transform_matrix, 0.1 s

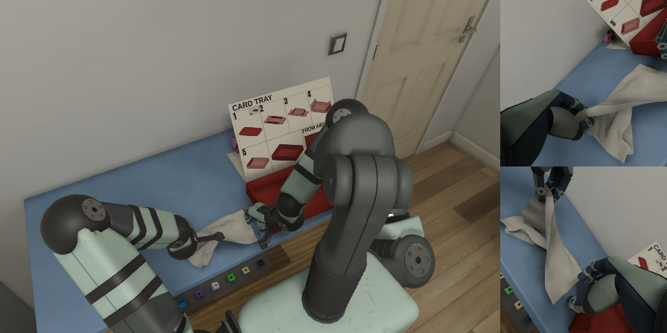R 419 -79 74, 13 3 -99, 97 20 14, 33, tips 12 17 104, 18 62 105, 3 62 105, -11 63 102. L 452 104 92, 6 -18 -98, -100 4 -7, 0, tips 14 -37 102, 18 -48 104, 3 -47 104, -10 -45 102. Base. Camera -85 207 911, 62 -33 -71, -47 -88 0
right matrix: -0.202 0.970 0.134 0.419 0.979 0.199 0.031 -0.079 0.003 0.137 -0.991 0.074; gripper: 0.033; thumb: 0.012 0.017 0.104; index: 0.018 0.062 0.105; middle: 0.003 0.062 0.105; ring: -0.011 0.063 0.102
left matrix: -0.052 -0.997 0.065 0.452 -0.983 0.040 -0.181 0.104 0.178 -0.073 -0.981 0.092; gripper: 0.000; thumb: 0.014 -0.037 0.102; index: 0.018 -0.048 0.104; middle: 0.003 -0.047 0.104; ring: -0.010 -0.045 0.102
base: 0.000 0.000 0.000

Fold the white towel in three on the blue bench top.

right matrix: -0.201 0.971 0.132 0.419 0.980 0.198 0.031 -0.080 0.004 0.136 -0.991 0.073; gripper: 0.044; thumb: 0.012 0.011 0.104; index: 0.018 0.067 0.105; middle: 0.003 0.068 0.105; ring: -0.011 0.068 0.102
left matrix: -0.085 -0.995 0.054 0.462 -0.971 0.070 -0.229 0.105 0.224 -0.072 -0.972 0.110; thumb: 0.014 -0.047 0.097; index: 0.017 -0.040 0.101; middle: 0.003 -0.045 0.103
